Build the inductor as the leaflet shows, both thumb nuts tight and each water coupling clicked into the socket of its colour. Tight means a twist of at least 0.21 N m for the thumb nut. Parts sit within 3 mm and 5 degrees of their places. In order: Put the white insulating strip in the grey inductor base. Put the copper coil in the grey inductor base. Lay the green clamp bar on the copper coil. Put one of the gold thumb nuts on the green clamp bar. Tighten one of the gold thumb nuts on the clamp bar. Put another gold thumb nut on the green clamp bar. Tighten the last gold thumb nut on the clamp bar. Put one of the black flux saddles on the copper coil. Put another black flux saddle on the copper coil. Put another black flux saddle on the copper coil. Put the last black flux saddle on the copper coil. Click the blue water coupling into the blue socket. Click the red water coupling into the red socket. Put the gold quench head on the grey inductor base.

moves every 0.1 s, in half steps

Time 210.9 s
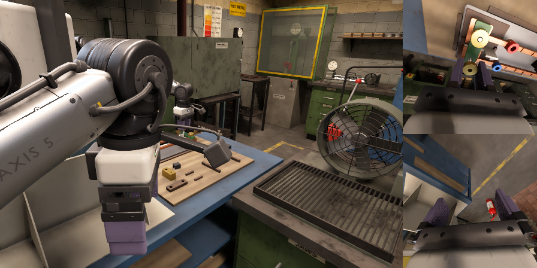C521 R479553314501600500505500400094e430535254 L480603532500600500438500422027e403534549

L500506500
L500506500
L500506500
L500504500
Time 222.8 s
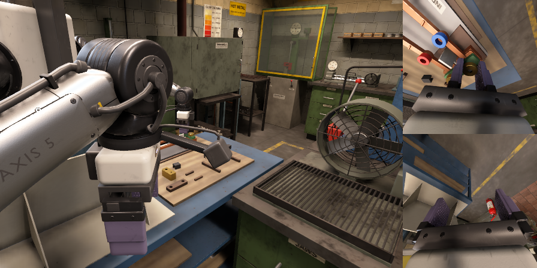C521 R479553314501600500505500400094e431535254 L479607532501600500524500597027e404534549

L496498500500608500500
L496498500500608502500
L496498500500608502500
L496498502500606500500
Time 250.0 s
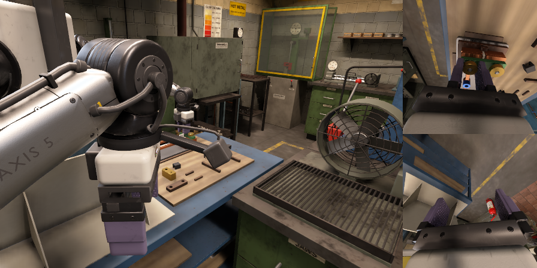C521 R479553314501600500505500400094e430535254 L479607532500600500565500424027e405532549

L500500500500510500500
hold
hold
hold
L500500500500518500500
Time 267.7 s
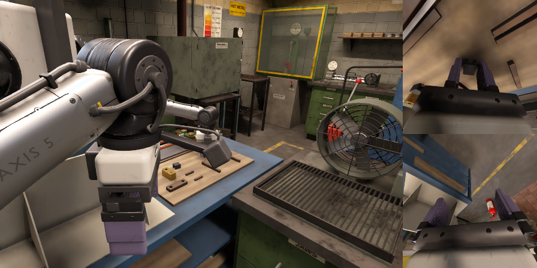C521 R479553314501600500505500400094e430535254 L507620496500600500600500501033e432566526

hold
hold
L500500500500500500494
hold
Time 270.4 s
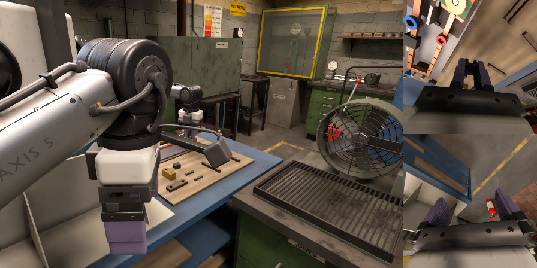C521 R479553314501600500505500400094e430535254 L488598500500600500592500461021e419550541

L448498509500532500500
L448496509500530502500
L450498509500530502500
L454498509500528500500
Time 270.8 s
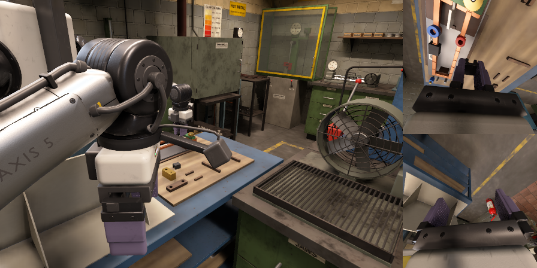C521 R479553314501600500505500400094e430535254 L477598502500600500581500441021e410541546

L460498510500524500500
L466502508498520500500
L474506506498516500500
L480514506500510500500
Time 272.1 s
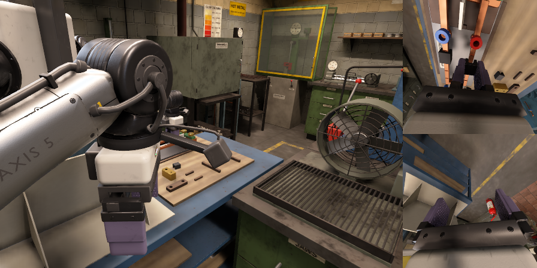C521 R479553314501600500505500400094e431535254 L469605504500600499570500429021e404536548

hold
L502500500
L502504500
L502508500
L502510500
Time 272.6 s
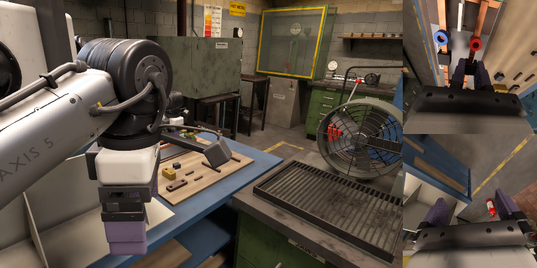C521 R479553314501600500505500400094e431535254 L469606504500600499570500429021e405536548

L502512500
L502512500
L500510500
L498508500
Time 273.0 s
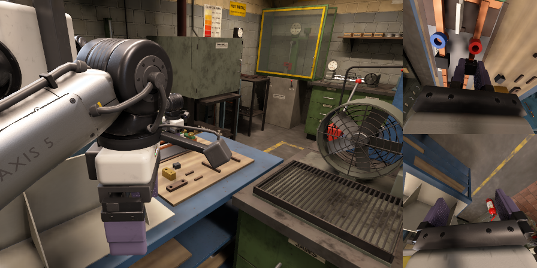C521 R479553314501600500505500400094e431535254 L469609504500600499570500429021e405538548

L498510500
L500510500
L500508500
L500508498
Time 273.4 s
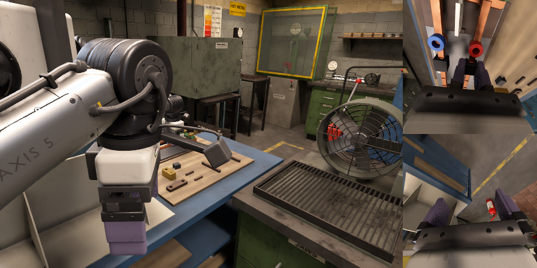C521 R479553314501600500505500400094e430535254 L469611504500600499570500429021e405539548

hold
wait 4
L500504498500502500515
L500504498500502500508
hold
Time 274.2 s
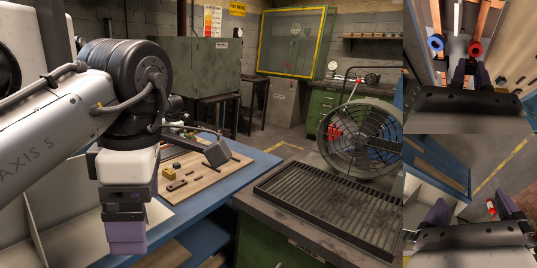C521 R479553314501600500505500400094e430535254 L469611504500600500570500428021e405539547

hold
hold
hold
hold
hold
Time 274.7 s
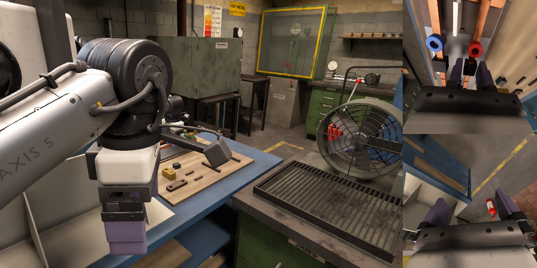C521 R479553314501600500505500400094e431535254 L469611503500600500570500428029e405540547

L500496500
L500488502
L500478502
L500470498500500500504
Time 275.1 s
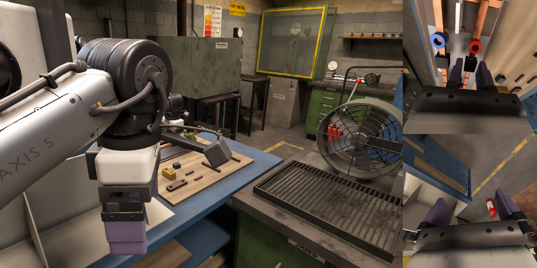C521 R479553314501600500505500400094e431535254 L469608503500600500570500428029e405538548

L504468492
L506470484500502500500
L508482474500504500500
L508492464500504500500
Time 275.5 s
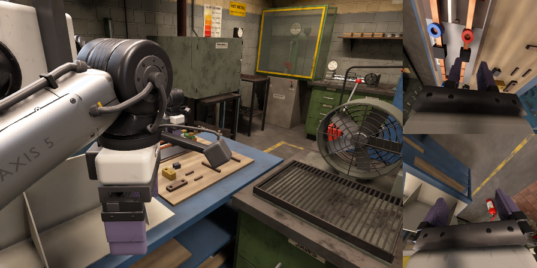C521 R479553314501600500505500400094e431535254 L471603499500600500568500427033e406538548

L511500452500506500500
L515504444500508502500
L519506434500510500500
L519506428500512500500
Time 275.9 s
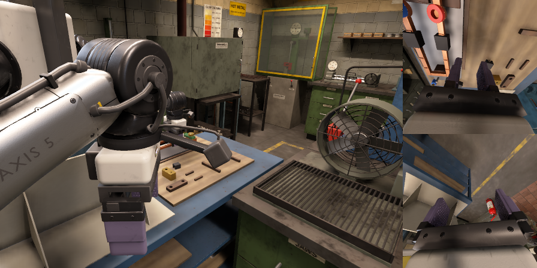C521 R479553314501600500505500400094e431535254 L474603486500600500564500423033e413549543

L515508428500512500500
L513508436500508500500
L509516446500506500500
L509526456500506500500
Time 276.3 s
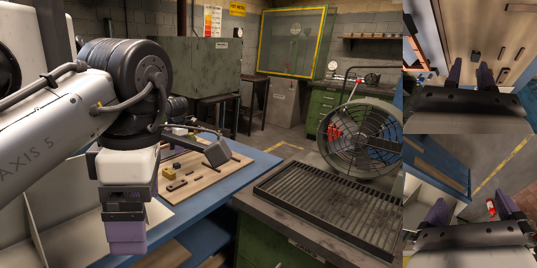C521 R479553314501600500505500400094e431535254 L476606473499600500558500419033e422560535

L506536470
L504538482500502500500
L500536494
L498534498
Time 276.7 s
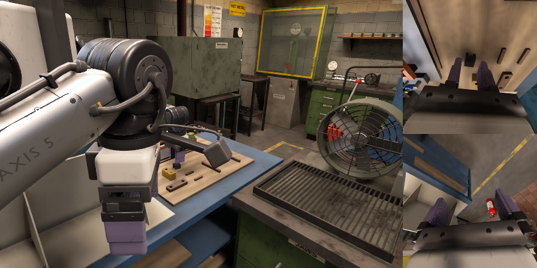C521 R479553314501600500505500400094e431535254 L477614470499600500557501418033e423565531

L500532500
L502530498
L500524498
L498514498
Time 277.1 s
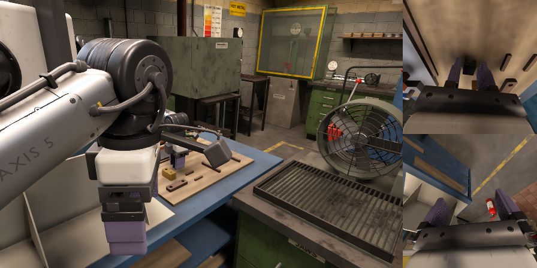C521 R479553314501600500505500400094e431535254 L477620469499600500557500418033e423567530

L500506500
hold
hold
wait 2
L500500500500502500494
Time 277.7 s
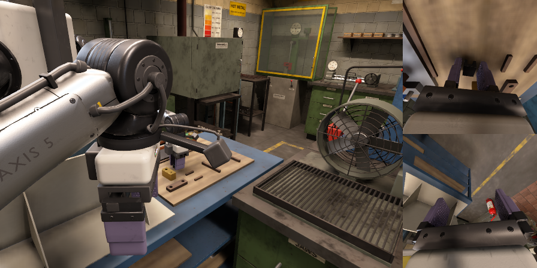C521 R479553314501600500505500400094e430535254 L477620469499600500557500418033e423568530

hold
hold
L500500500500500500494
hold
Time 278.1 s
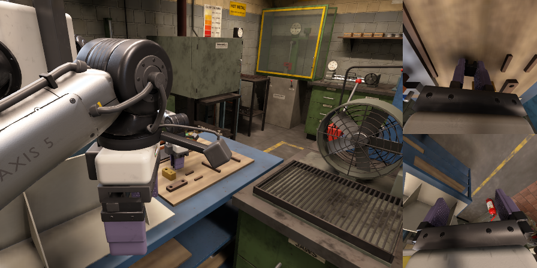C521 R479553314501600500505500400094e430535254 L477620469499600500557500418022e423568530

L500500500500500500494
hold
L500500500500500500494
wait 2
R500496500 L500496500
R500486500e500486500 L500486500e498486500
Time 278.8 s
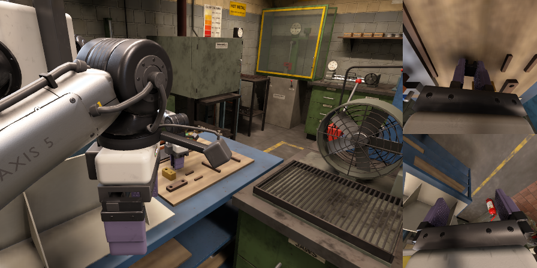C521 R479553314501600500505500400094e431535254 L477620469499600500557500418021e423567530

R500474500e498470500 L500472500e498470500
R500460500e498458500 L500460500e498458500
R500450500e502454500 L500452500e500454502
R500444500e504454500 L500444500e502452504
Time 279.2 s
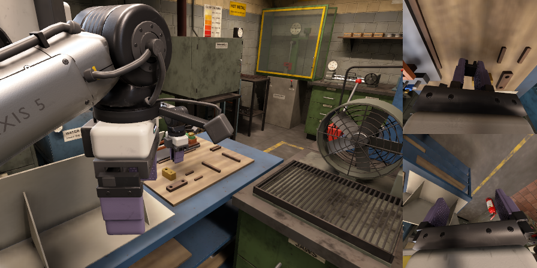C521 R479544314501600500505500400094e431527254 L477612469499600500557500418021e422559530

R500452500e504458500 L500450500e502456502
R500460500e502460500 L500458500e500460500
R500462500e500460500 L500462500e500460500
R500460500e500460500 L500462500e498460500
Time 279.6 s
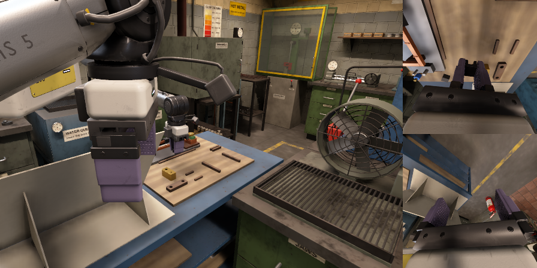C521 R479535314501600500505500400094e431518254 L477602469499600500557500418021e423550530

R500458500e500458500 L500460500e498458500
R500458500e500458500 L500456500e500456500
R500458500e500458500 L500456500e500456502
R500460500e500458500 L500458500e500458500
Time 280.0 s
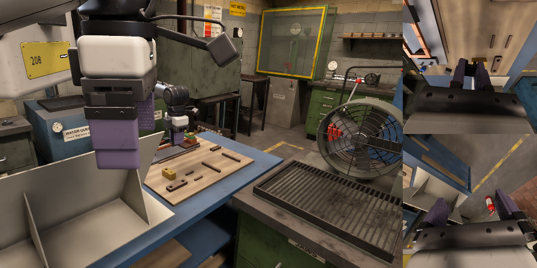C521 R479525314501600500505500400094e431508254 L477592469499600500557500418021e423541530

R500468500e496458498 L500468500e498462498
R500480500e494470498 L500482500e498472498
R500494500
hold
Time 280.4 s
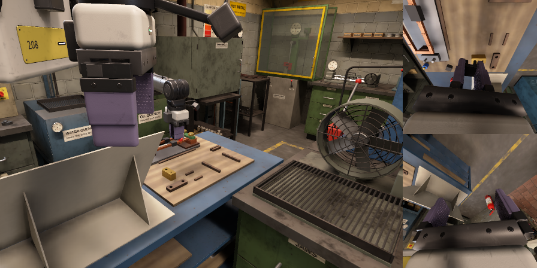C521 R479521314501600500505500400094e430502254 L477588469499600500557500418021e422535530

hold
hold
hold
L498500504500498500500
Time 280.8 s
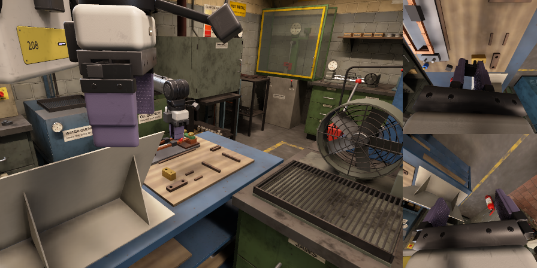C521 R479521314501600500505500400094e430502254 L477588469499600500557500418021e423535530

L494502510
L488504518500496500500
L484506526500496500500
L478510534500494500500
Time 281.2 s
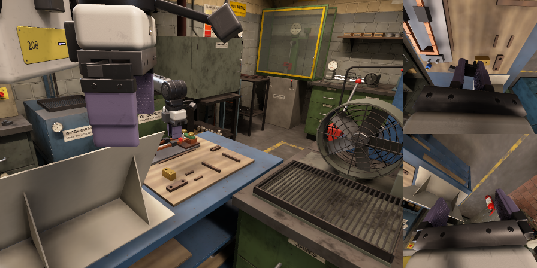C521 R479521314501600500505500400094e430502254 L474589474499600500559500419021e419533532

L472512542500492500500
L465514552500490500500
L461514560500488500500
L461514558500488500500
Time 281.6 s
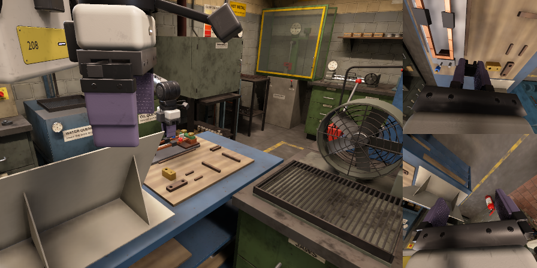C521 R479521314501600500505500400094e430502254 L466592485499600500565500424021e411526539

L463516552500490500500
L472520542500492500500
L480526532500494500500
L488530518500496500500
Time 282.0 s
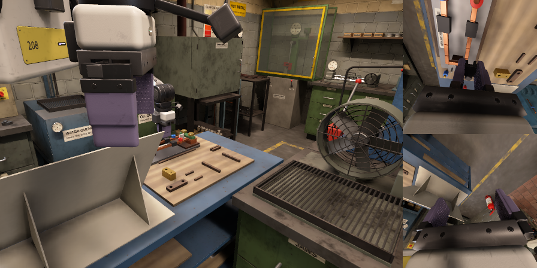C521 R479521314501600500505500400094e430502254 L461598494500600500570500428021e405519543

L494532508
L496530502
L498526502
L500520500
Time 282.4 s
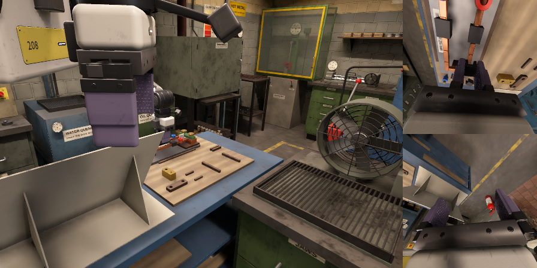C521 R479521314501600500505500400094e431502254 L460604494500600500570500428021e404521542

L500514500
hold
hold
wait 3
L500502500
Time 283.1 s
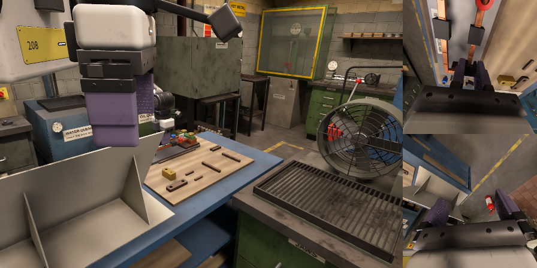C521 R479521314501600500505500400094e431502254 L460605494500600500570500428021e404522541

L498506498
L498510498
L500510498
L500510498
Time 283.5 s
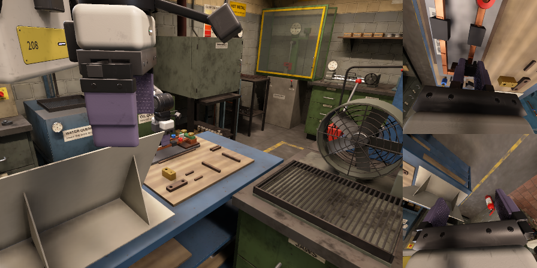C521 R479521314501600500505500400094e431502254 L460607494500600500570500428021e404524541

L500512500
L498512500
L498510500
L500510500
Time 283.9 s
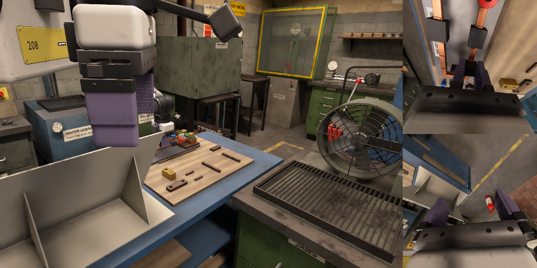C521 R479521314501600500505500400094e431502254 L460609494500600500570500428021e404525540

L500510502
L500508502
L500506500
hold
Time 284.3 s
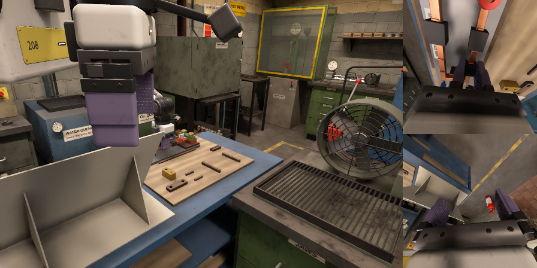C521 R479521314501600500505500400094e431502254 L460611494500600500570500428021e404526540

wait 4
L500504500500500500514
L500504500500500500508
hold
hold
hold
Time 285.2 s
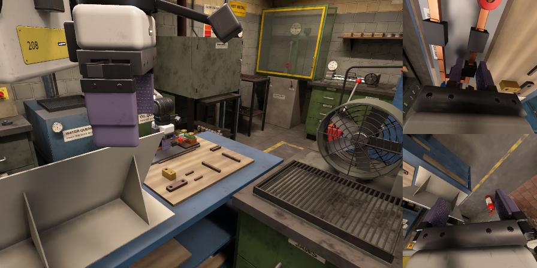C521 R479521314501600500505500400094e430502254 L460611494499600500570500428029e404526540

hold
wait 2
L500494500
L502488500
L502478500
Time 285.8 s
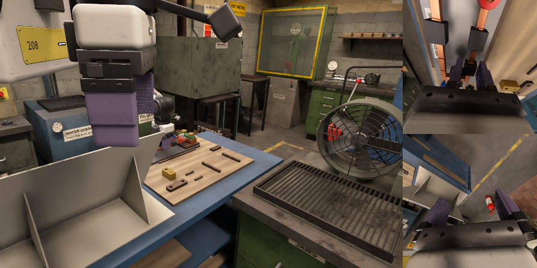C521 R479521314501600500505500400094e431502254 L460610494500600500570500428029e404525540

L500470500500498500504
L498466498
L496466494500496500500
L494476488500490500500
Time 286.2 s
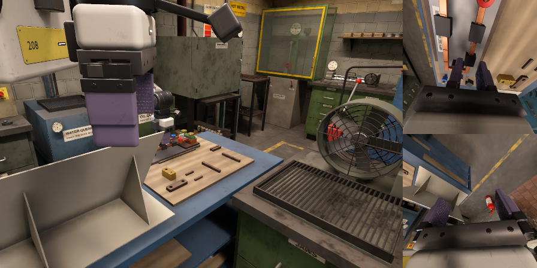C521 R479521314501600500505500400094e431502254 L459603494500600500571500430032e404522542

L490488484500484500500
L486494478500480500500
L482498476500474500500
L478502472500470500500
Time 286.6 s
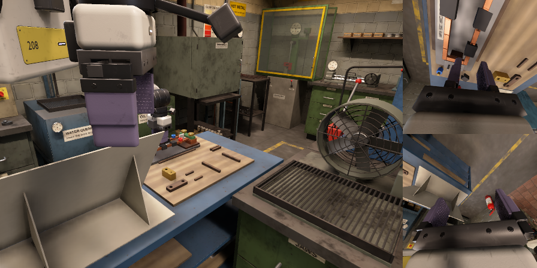C521 R479521314501600500505500400094e431502254 L456601489500600500581500441033e403523542

L474504468500468500500
L474504466500466500500
L476504466500466500500
L478502464500466500500
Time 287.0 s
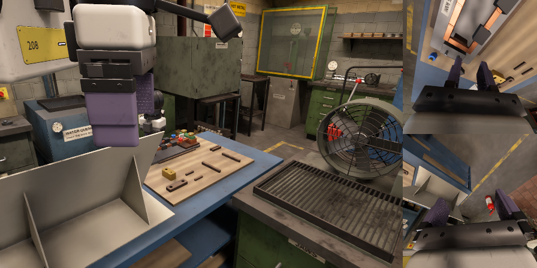C521 R479521314501600500505500400094e431502254 L451602482500600500593500464033e400527539

L478502464500466500500
L476502464500466500500
L476502466500464500500
L476500466500464500500
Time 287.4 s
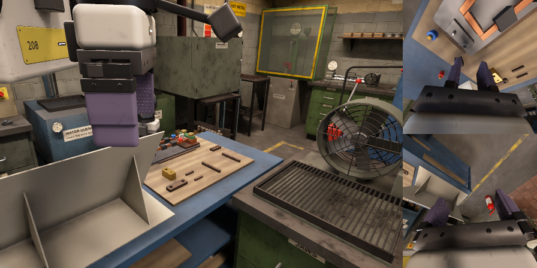C521 R479521314501600500505500400094e431502254 L446602474500600500599500490033e398533536

L476500468500466500500
L476500468498468500500e478530478
L478500470500470500500
L480506474500476500500
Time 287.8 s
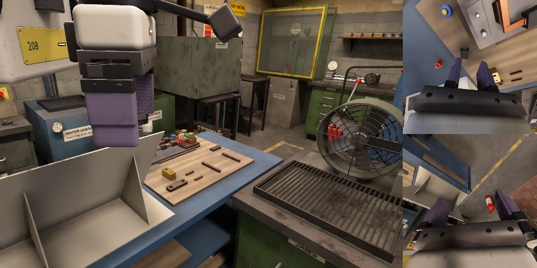C521 R479521314501600500505500400094e431503254 L440602468500600500599500514033e393539531

L484516480500480500500
L488528488500484502500
L494536492500490500500
L498538494500496500500
